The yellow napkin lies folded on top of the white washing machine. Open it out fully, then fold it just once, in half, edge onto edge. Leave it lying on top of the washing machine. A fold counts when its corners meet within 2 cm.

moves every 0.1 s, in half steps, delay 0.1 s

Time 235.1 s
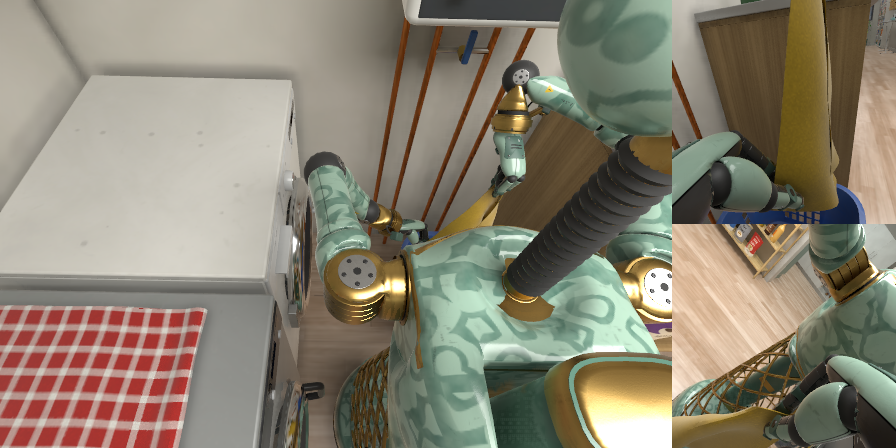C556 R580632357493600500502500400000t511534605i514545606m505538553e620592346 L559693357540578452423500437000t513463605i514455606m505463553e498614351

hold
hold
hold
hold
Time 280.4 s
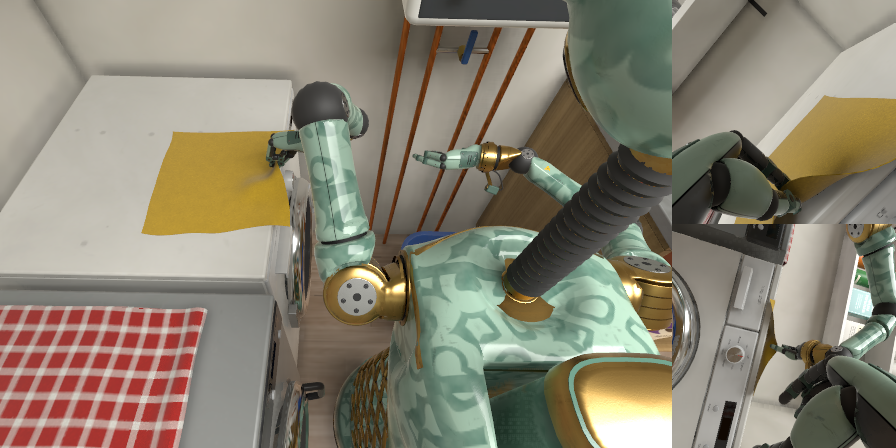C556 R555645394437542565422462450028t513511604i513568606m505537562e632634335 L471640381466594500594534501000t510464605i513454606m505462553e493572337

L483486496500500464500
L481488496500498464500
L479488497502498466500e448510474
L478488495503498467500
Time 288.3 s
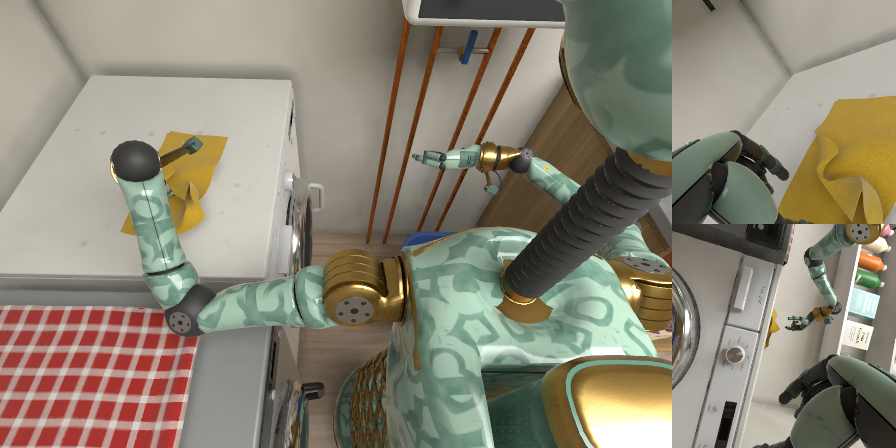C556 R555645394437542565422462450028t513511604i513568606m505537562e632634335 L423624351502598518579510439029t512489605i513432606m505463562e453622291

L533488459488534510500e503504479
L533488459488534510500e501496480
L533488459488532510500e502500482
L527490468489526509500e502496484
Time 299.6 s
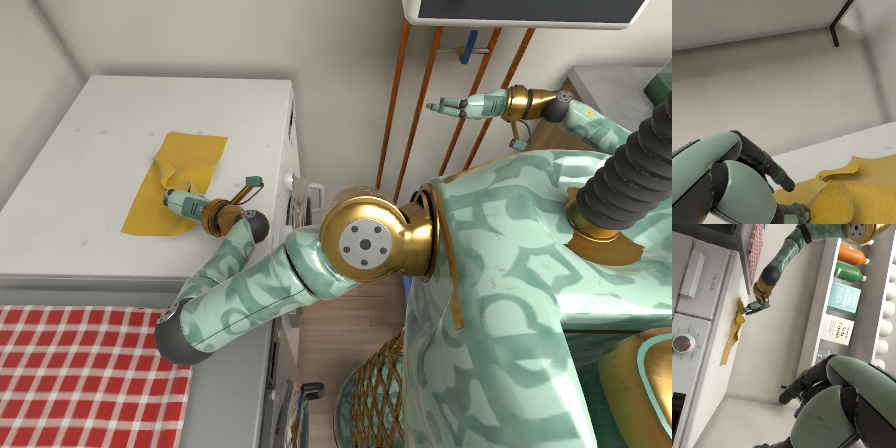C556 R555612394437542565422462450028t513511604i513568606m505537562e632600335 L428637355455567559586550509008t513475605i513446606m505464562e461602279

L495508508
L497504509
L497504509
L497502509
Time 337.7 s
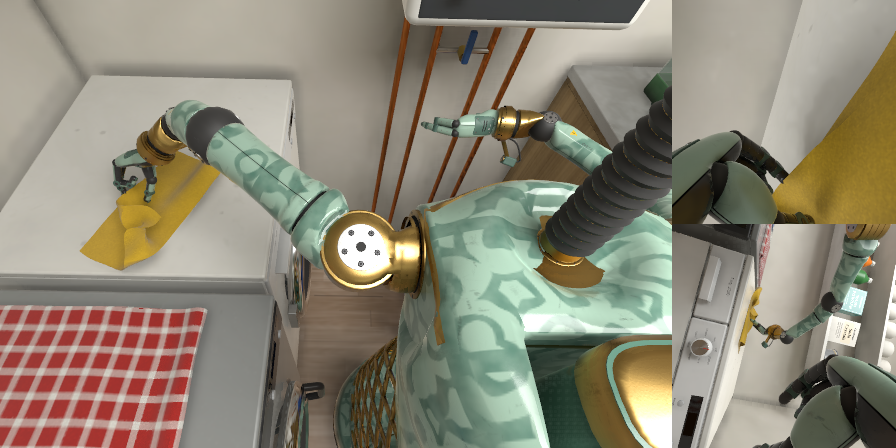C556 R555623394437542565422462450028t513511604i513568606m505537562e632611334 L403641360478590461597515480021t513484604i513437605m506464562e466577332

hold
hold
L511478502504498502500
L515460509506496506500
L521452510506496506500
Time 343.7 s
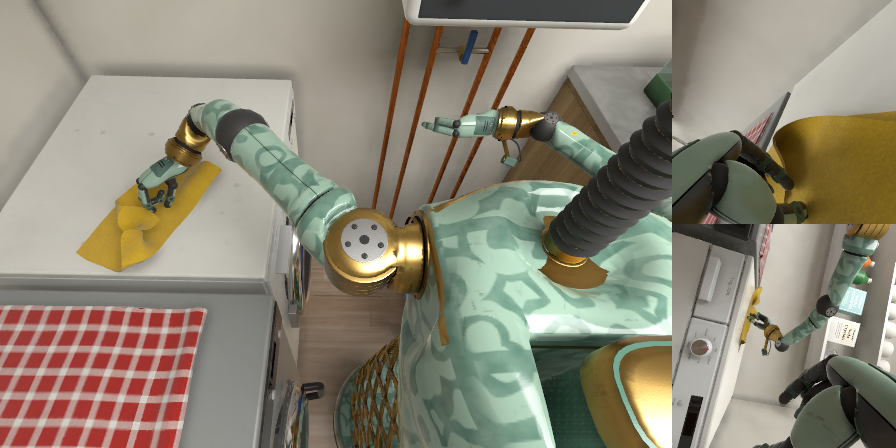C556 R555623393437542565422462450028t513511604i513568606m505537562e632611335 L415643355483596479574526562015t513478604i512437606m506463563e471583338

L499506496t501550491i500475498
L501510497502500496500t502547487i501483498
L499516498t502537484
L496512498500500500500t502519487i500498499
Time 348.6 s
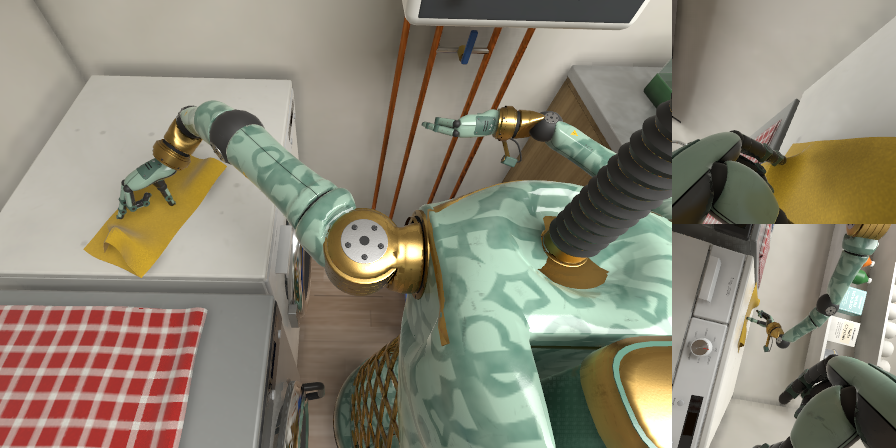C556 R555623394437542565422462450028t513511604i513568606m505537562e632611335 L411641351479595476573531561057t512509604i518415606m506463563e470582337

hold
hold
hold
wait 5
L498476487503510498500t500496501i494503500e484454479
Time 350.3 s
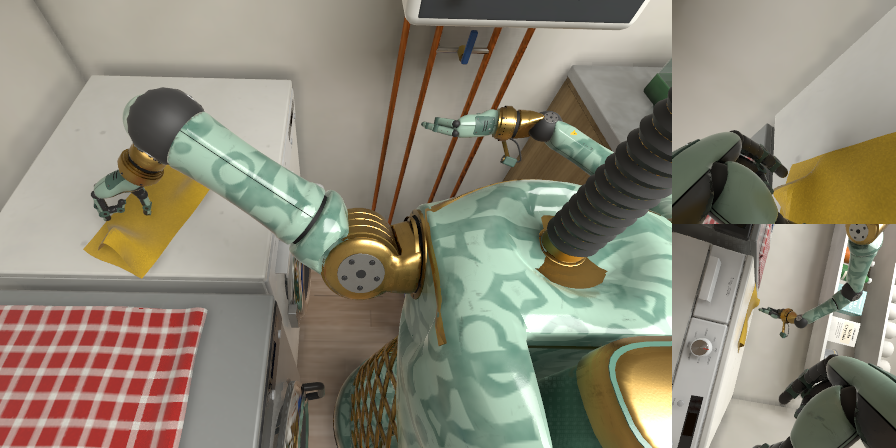C556 R555623394437542565422462450028t513511604i513568606m505537562e632611334 L407633342488599494596513524035t513493604i513427605m505464562e461558313

L489502469503536491500t500494500i500507500m500500499e503484475
L489500469503534491500t500498500i500502500m501500500e502486477
L490500470505532490500t500493500i500506500m501500499e499492479
L494500480503522493500t500503500i500498500m500500501
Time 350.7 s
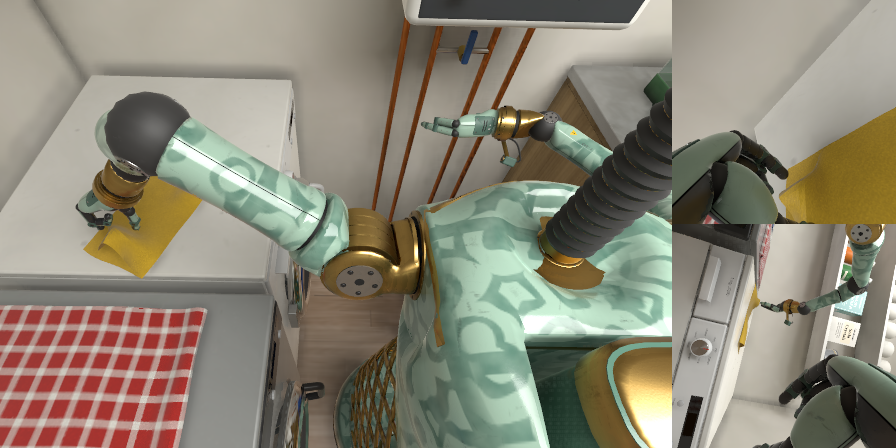C556 R555623394437542565422462450028t513511604i513568606m505537562e632611335 L404634335496600500600504498030t513490604i513431606m505463562e461555307

hold
hold
hold
hold
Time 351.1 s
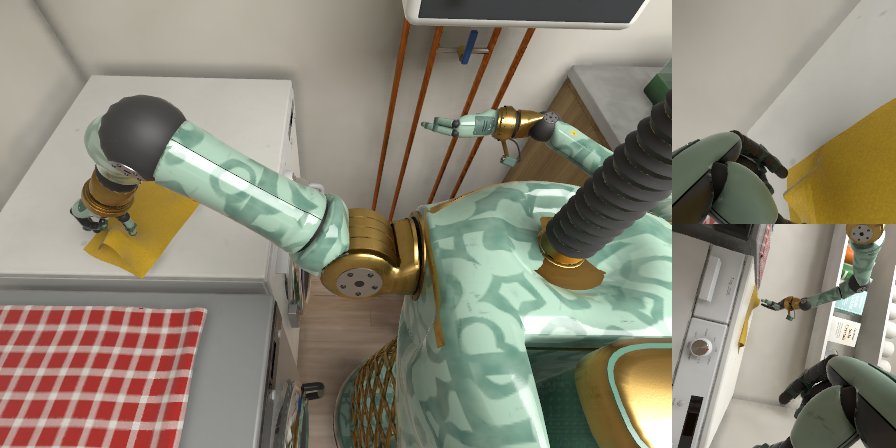C556 R555623394437542565422462450028t513511604i513568606m505537562e632611335 L404634335497600500600503495034t513493604i513429606m505463563e461555306

Lm500500499
L502506496
L502520496501500497500e495514518
L503528498e495518525
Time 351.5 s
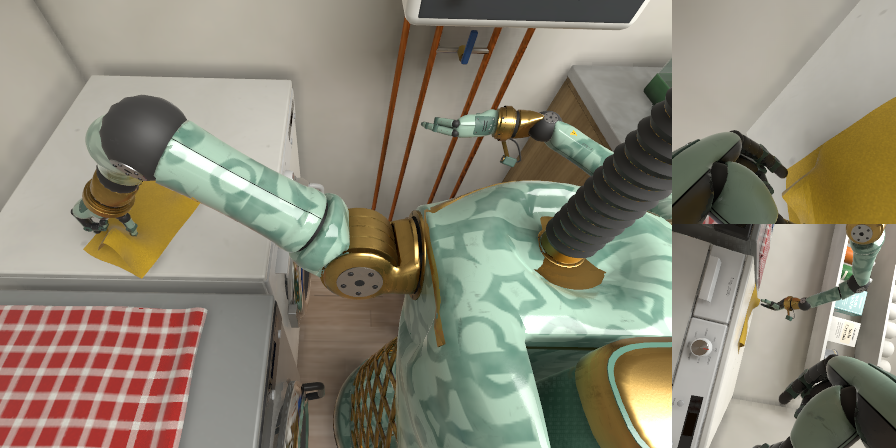C556 R555623394437542565422462450028t513511604i513568606m505537562e632611334 L404636335498600500600502495035t513493604i513429606m505463562e461556308

L503524498e497518521
L503518498e498516518
L503514498e499512517
L503512498502500499500e498512516
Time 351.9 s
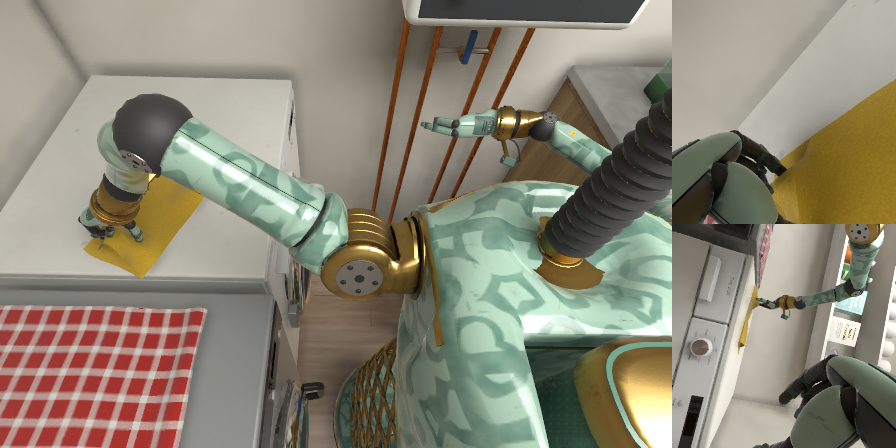C556 R555623394437542565422462450028t513511604i513568606m505537562e632611335 L404641335498600500600502495035t513493604i513429605m505463562e461558312

L502512496
L502514496
L505514497
L505512497
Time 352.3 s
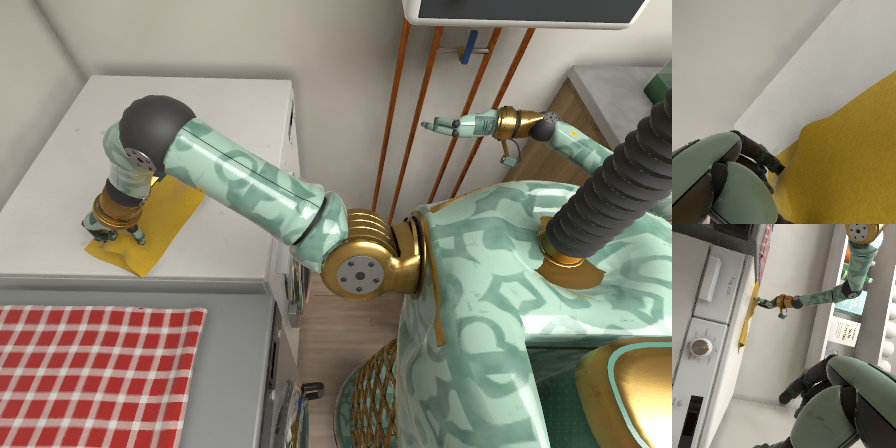C556 R555623394437542565422462450028t513511604i513568606m505537562e632611334 L404644335499600500600501495035t513493604i513429605m505463562e460560313

hold
hold
hold
hold
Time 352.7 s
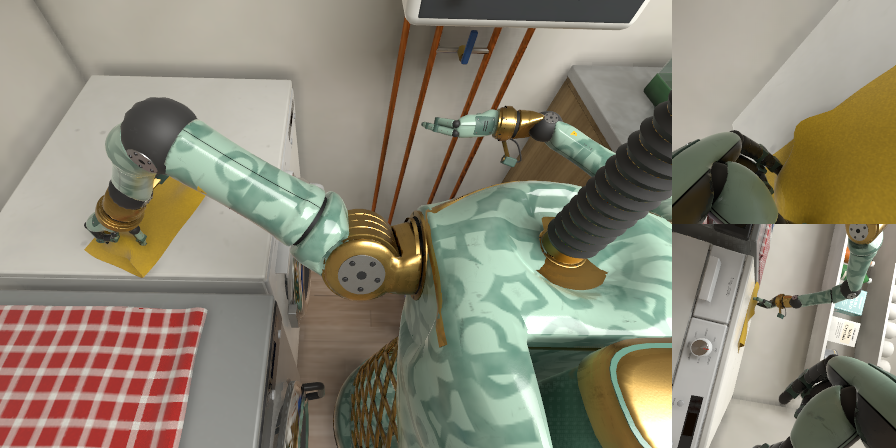C556 R555623394437542565422462450028t513511604i513568606m505537562e632611335 L404644335499600500600501495034t513492604i513428605m505463562e460560313

L499502498t499509500i500492500
L494504499t499516499i500485499
L493504497t500517498i501485498
L493504497t500514498i501492499
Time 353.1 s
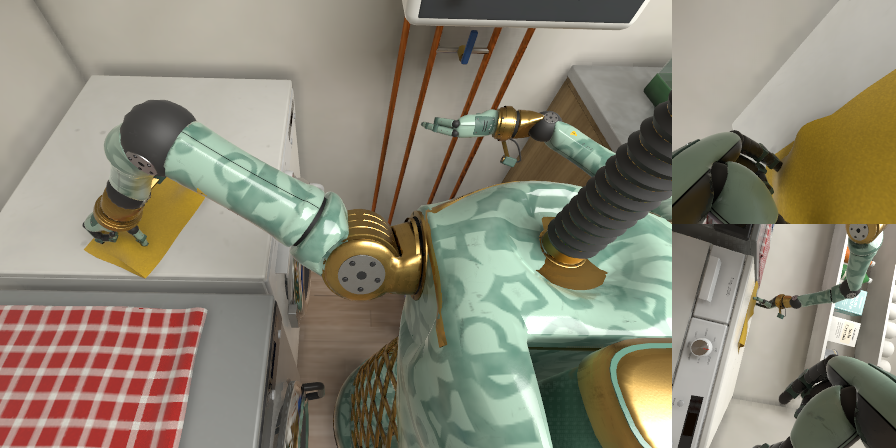C556 R555623394437542565422462450028t513511604i513568606m505537562e632611335 L403644335499600500600501495052t512504604i513415605m505463562e460561313

L494502499t500509498
L496500498i499502501
L496500498t501502500i500504501
L496500498t501491502
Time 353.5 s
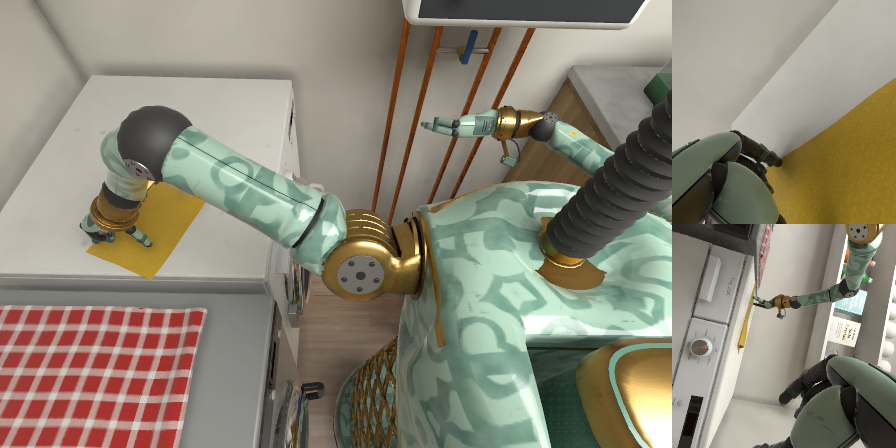C556 R555623394437542565422462450028t513511604i513568606m505537562e632611335 L402645335499600500600501495061t512512603i513415605m505463562e459562312

L498500497t500482503i500508502m500500498
Lt500477503i500513503m500500497
hold
Lm500500497
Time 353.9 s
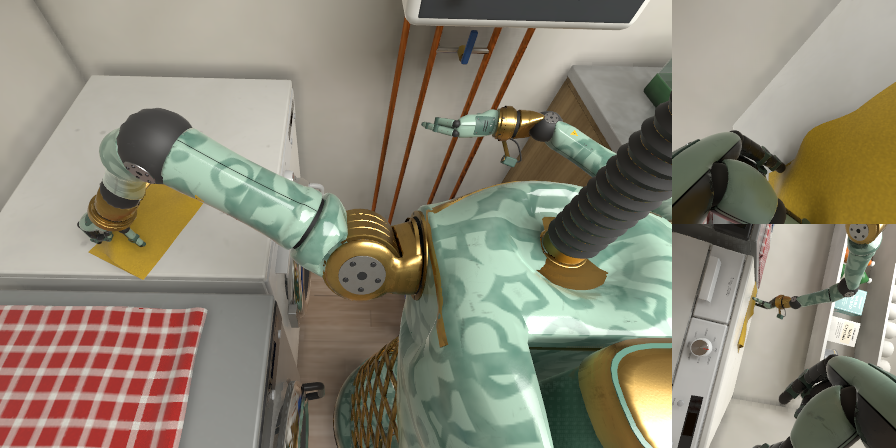C556 R555623394437542565422462450028t513511604i513568606m505537562e632611335 L402644335499600500600501495039t512496606i513425607m505463560e459562312

Lt501492499
Lt501493499i500504500m500500497
Lt501495500i500502500
L499506498t501499500i500499500m500500497
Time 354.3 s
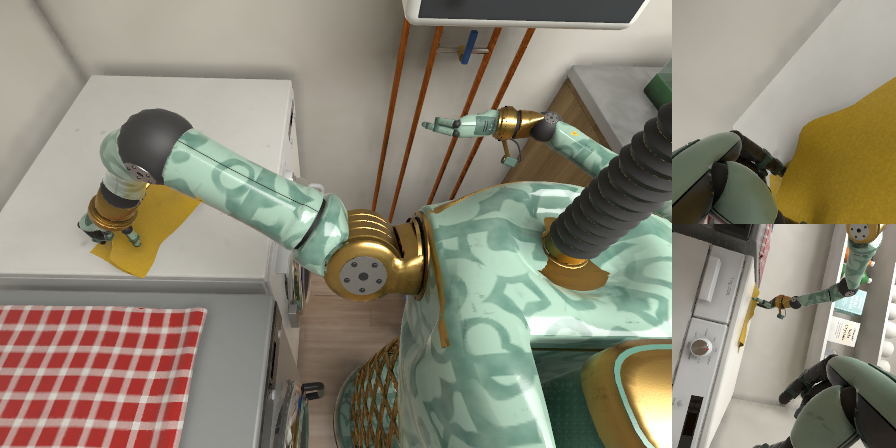C556 R555623394437542565422462450028t513511604i513568606m505537562e632611335 L401644335498600500600502495034t512491605i513427608m505463556e459563312

Lt501501499i500498499
Lt501502500i500496499m500499498
Lt501503500i500496499m500499500
Lm500500502
Lt501503499i500494498m500501503
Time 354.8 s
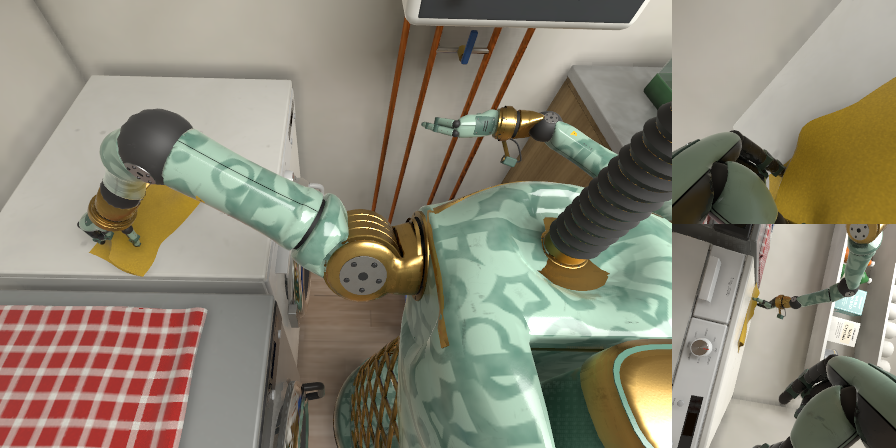C556 R555623394437542565422462450028t513511604i513568606m505537562e632611335 L401644335498600500600502495036t512493605i513426608m505463554e459563312

Li500494498m500501503
L501504497t501507500i500492498m500500503
L501502497499500503500t500512500i500488497m500500504
Lt500514499i500487497m500500505
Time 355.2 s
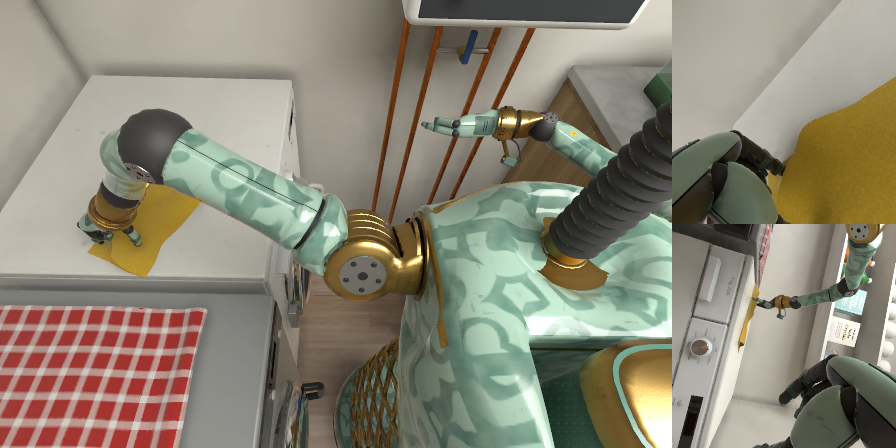C556 R555623394437542565422462450028t513511604i513568606m505537562e632611335 L401644335498600500600502495043t513498605i512423607m505463558e459563313

L503502498t500512498i500489497
Lt501509497
L505500497500500500500t501506498i500498499
hold
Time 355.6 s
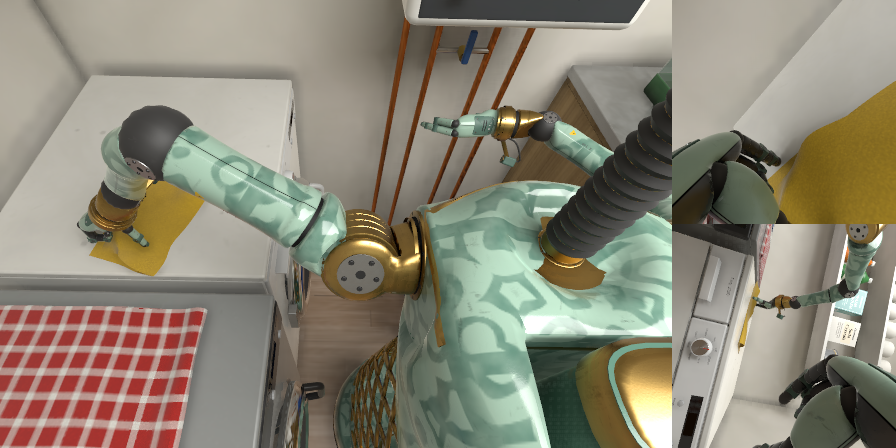C556 R555623394437542565422462450028t513511604i513568606m505537562e632611335 L401645335498600500600502495062t512512603i512411604m505464562e459562313

hold
Lt500498501
Lt500497501
Lt500497501
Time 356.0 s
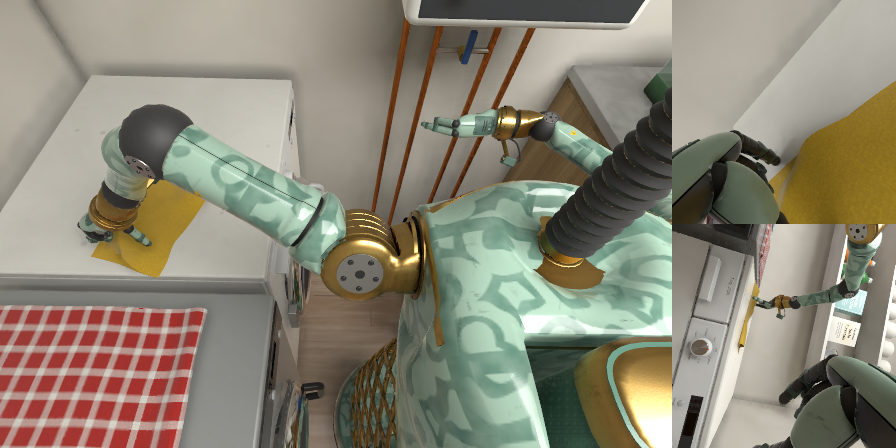C556 R555623394437542565422462450028t513511604i513568606m505537562e632611334 L401644335498600500600502495062t513511603i512411603m505464563e459562313

hold
hold
hold
hold
hold
hold
hold
Lt500499500
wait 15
L507472500501496502500t500495502i500505502
L512446504499492503500t500490502i500511502
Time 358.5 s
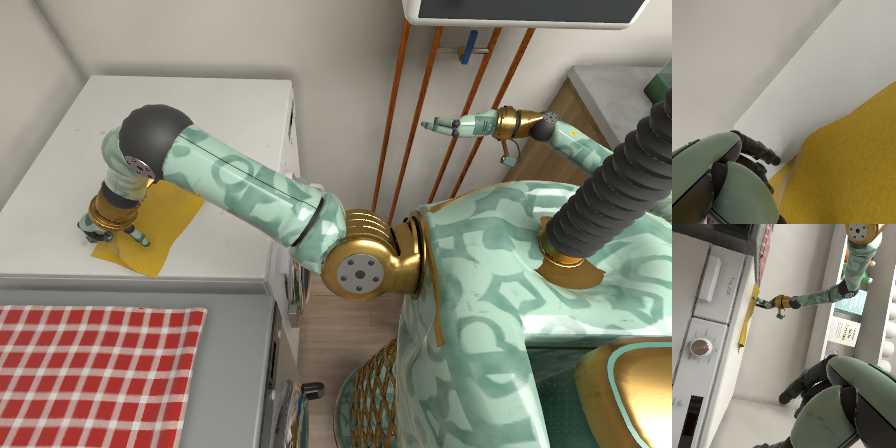C556 R555623394437542565422462450028t513511604i513568606m505537562e632611335 L401642335497600500600503496060t513510603i512412604m505464563e460560313

L518446512498484504500t500491501i500509501e524470518
L521462522495476508500i500505500
L526476529495470510500t500497500i500504500
L526482533495468510500t499500500i500502500
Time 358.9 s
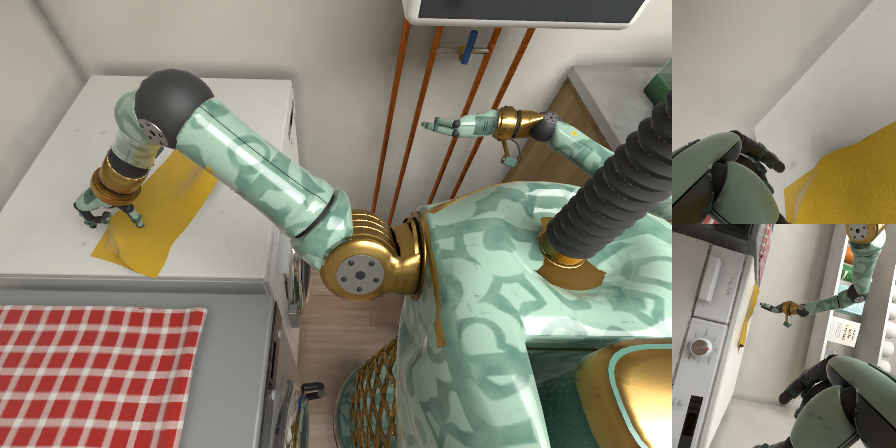C556 R555623394437542565422462450028t513511604i513568606m505537562e632611335 L405633340492600497599508513045t513500605i513422605m505464563e467555320

L526482533495466510500t500490501i501511501m500500499
L526482533493466512500t500497500i500501500m500499500
L526484533493466512500t500493500i500508500m500500499
L527486530494468509500t501484499i501516498m500500497
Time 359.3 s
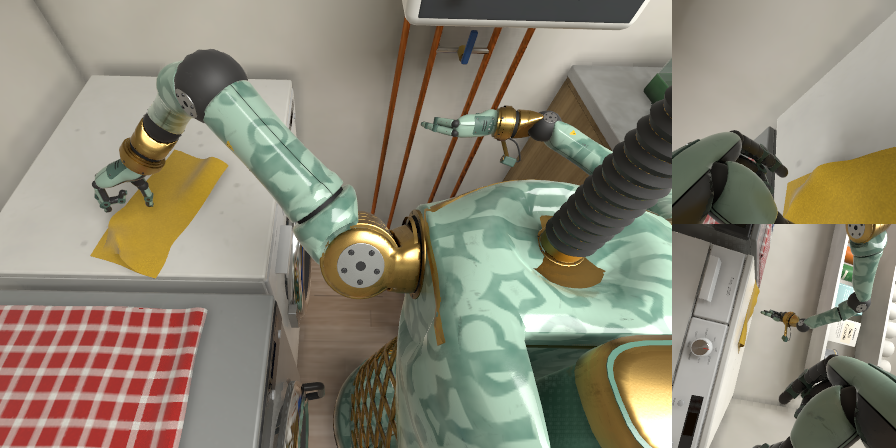C556 R555623394437542565422462450028t513511604i513568606m505537562e632611334 L410630348485598489591518537037t513495605i513428606m505463562e472558330

L519490519496480505500t500502500i500496500m500500501
Lm500500501
hold
hold
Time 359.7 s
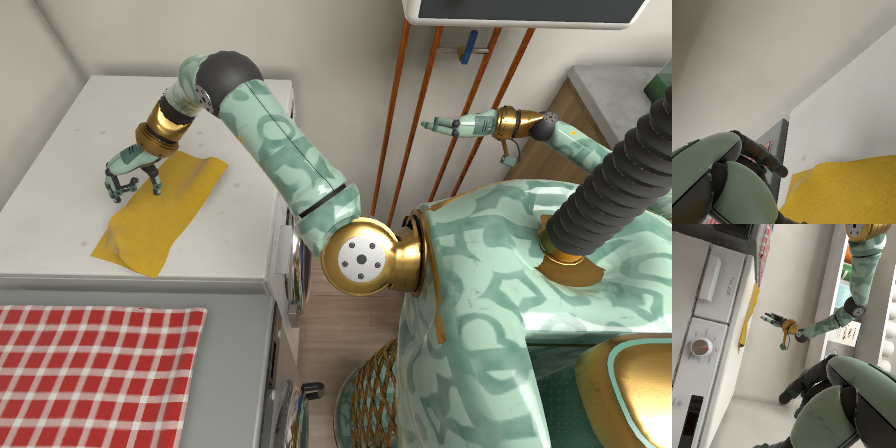C556 R555623394437542565422462450028t513511604i513568606m505537562e632611334 L412629350484598485587521545039t513495605i513425606m505463562e473560333

Lt500502499
hold
hold
Le507506510
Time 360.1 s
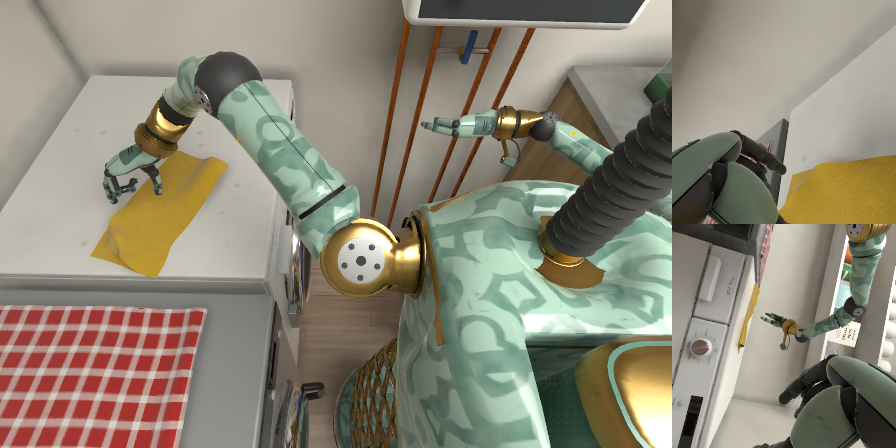C556 R555623394437542565422462450028t513511604i513568606m505537562e632611334 L412628350484598485587521544041t513497604i513424606m505463562e473560333

Lt500498500i500499499
L502498492502510499500t500490500i500507499e512496507
L499500484503524498500t500487500i500511500
L499500479503534498500t500498500i500505500
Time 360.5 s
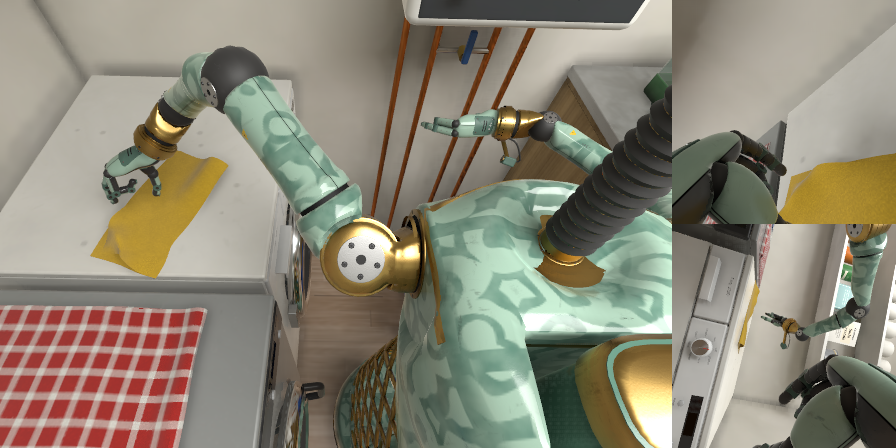C556 R555623394437542565422462450028t513511604i513568606m505537562e632611334 L411629349484598488591520537030t513489604i513430605m505463562e476558333

L499500479502536496500t501490499i501511499m500500499
L499500479502536496500t500499500i500504500m500500501
L499500479502536496500t500498500i500503500m500500501
L499500479502536496500t500493499i500508499m500500499
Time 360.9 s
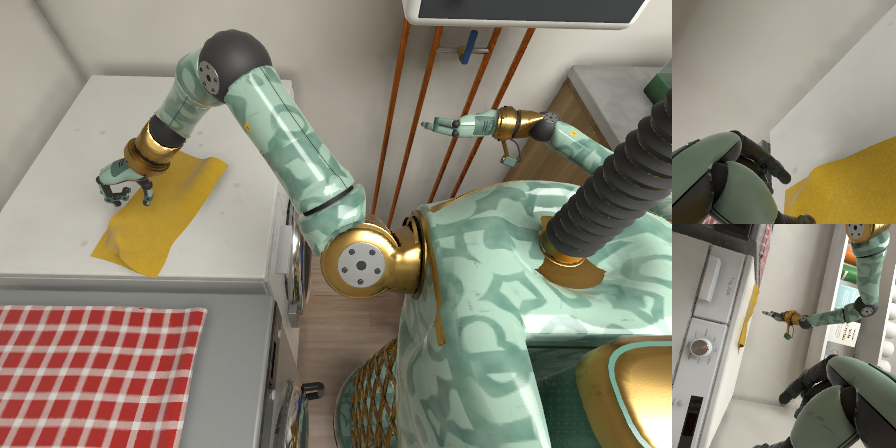C556 R555623394437542565422462450028t513511604i513568606m505537562e632611334 L410629345484599494598516511023t513485604i513437605m505463562e477553330

L496504479502536496500t501479495i502521494m500500497
L499506477503534493500t500495500i500505500m500500499e539554568
L504504481503534493500t499507501i499491502m500500502e530564561
L501502487504538495500m500500502e502544525
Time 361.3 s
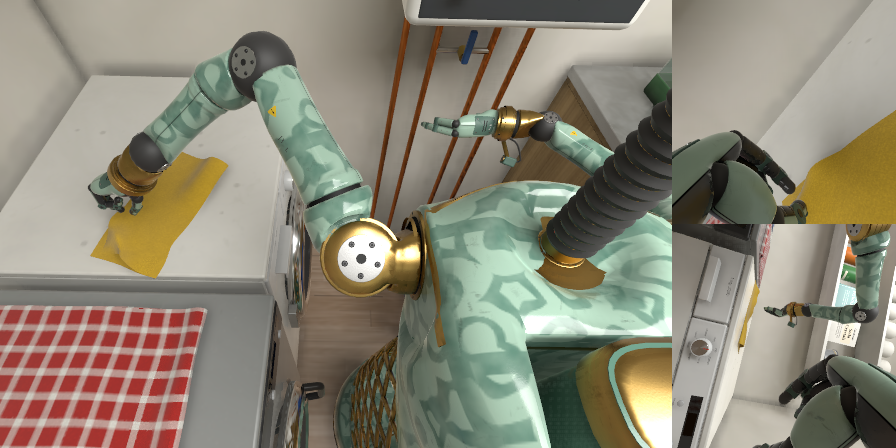C556 R555623394437542565422462450028t513511604i513568606m505537562e632611335 L410630341488599499598512485010t513477603i513445604m505463561e484561340

L497504485504538495500t500507501
L494506480502536496500
L495504482501536497500
L497506485498536497500
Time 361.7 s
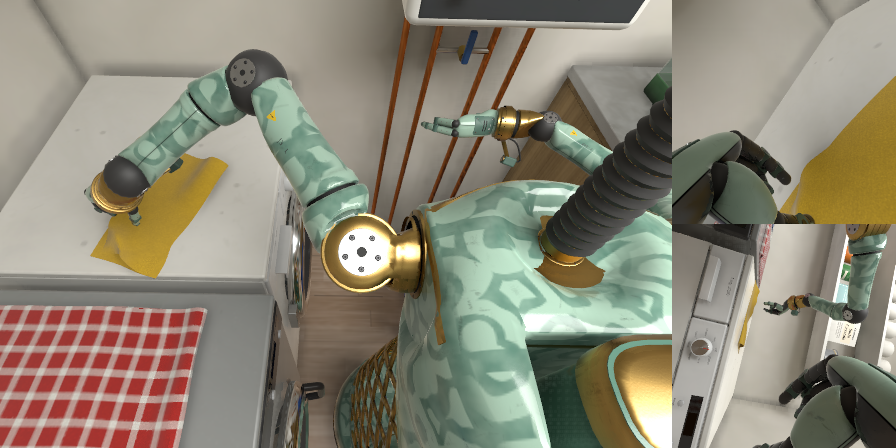C556 R555623394437542565422462450028t513511604i513568606m505537562e632611335 L408631338491600504591509459021t513484604i513438605m505463562e477564338

L497506485498536497500
L496508486498536497500
L493508485498536497500
L493508485498536497500
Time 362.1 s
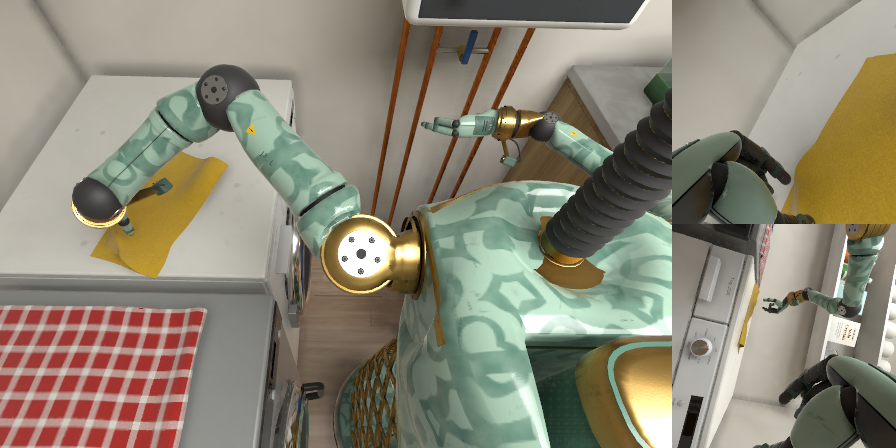C556 R555623394437542565422462450028t513511604i513568606m505537562e632611335 L407632336495600503576506435021t513484604i513438605m505463562e470565332

L494508487496536498500
L494508487496536498500
L496510486498534497500
L496510486498534497500
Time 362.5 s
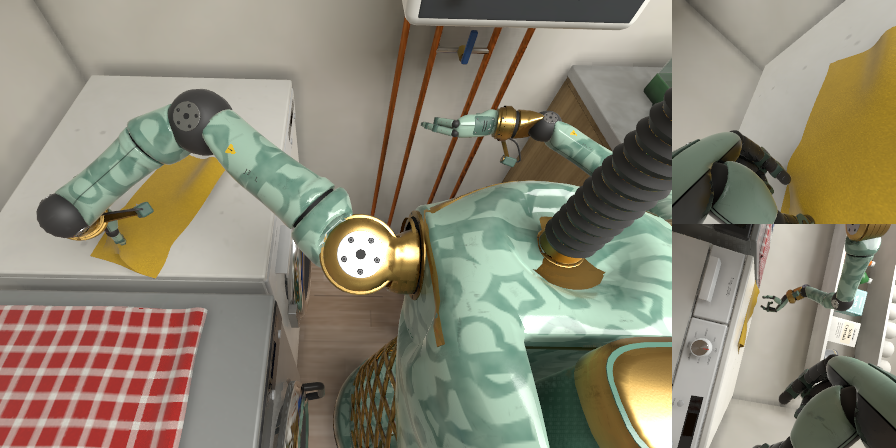C556 R555623394437542565422462450028t513511604i513568606m505537562e632611335 L405635333498600502556502417021t513484604i513438605m505463562e463569326

L494508487496536498500
L495506489496526498500
L501502494499512498500
hold
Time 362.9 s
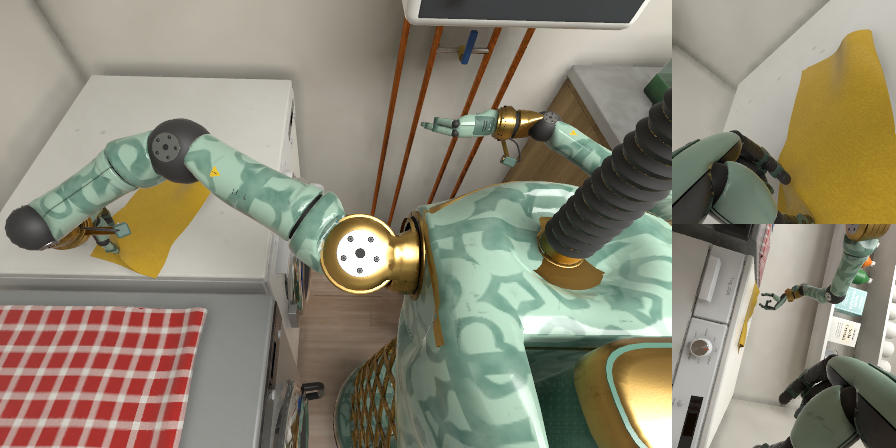C556 R555623394437542565422462450028t513511604i513568606m505537562e632611335 L404636331501600500539499408021t513484604i513438605m505463562e459573321

L503498498
hold
hold
L502508496501500502500
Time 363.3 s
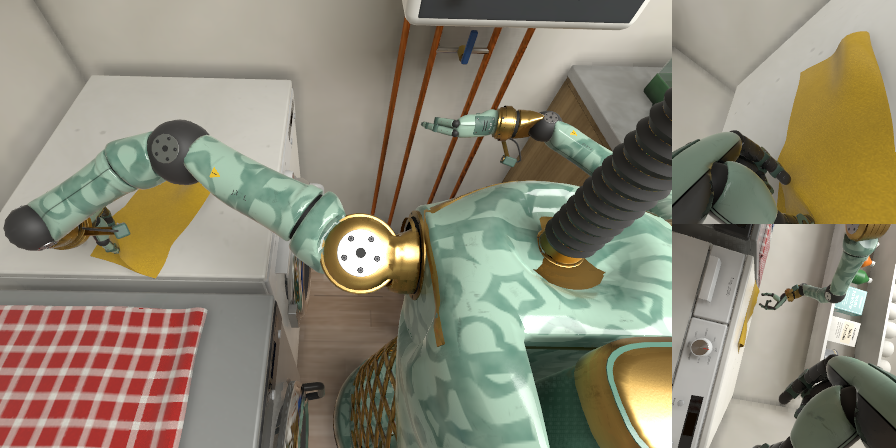C556 R555623394437542565422462450028t513511604i513568606m505537562e632611335 L404636331500600500539500408021t513484604i513438605m505463562e459573321

L502520496503500501500
L501522497503500501500
L499518498
L498516497
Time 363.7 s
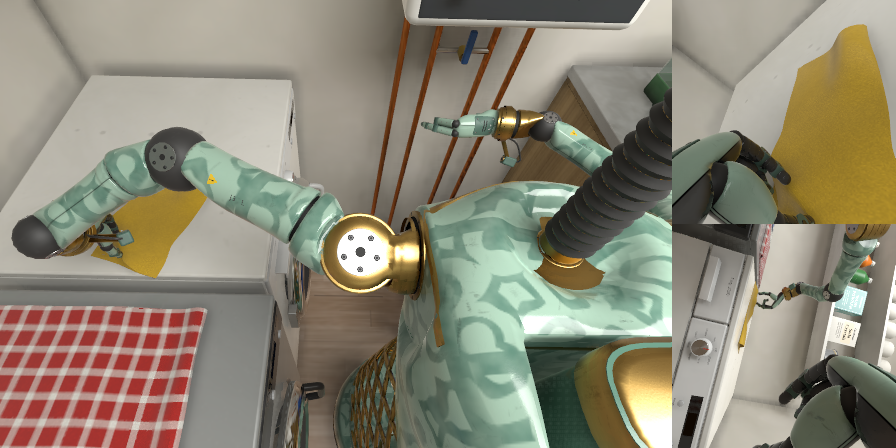C556 R555623394437542565422462450028t513511604i513568606m505537562e632611335 L404641331500600501539501408021t513484604i513438605m505463562e458575319

L499514496
L499512496
L501512497
L501508497
